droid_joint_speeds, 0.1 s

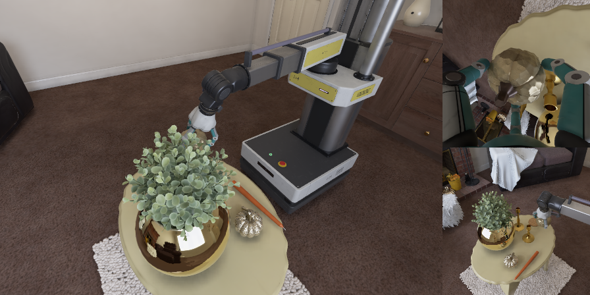R joints -10 111 138 -19 -83 -70, 772 43 653, 17 -30 -94, 19 94 -27, 98, tips 0 -58 147, 49 27 146, -50 27 146. Torso joints 404. Camera 1105 666 1198, -46 -62 -64, -83 56 5

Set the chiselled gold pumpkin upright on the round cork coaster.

[0.17, 0.096, 0.094, 0.01, 0.05, -0.14, 0.42, 0.000, 0.000, 0.000, 0.002, -0.004, 0.010, 0.003, 0.013, 0.010, -0.001]
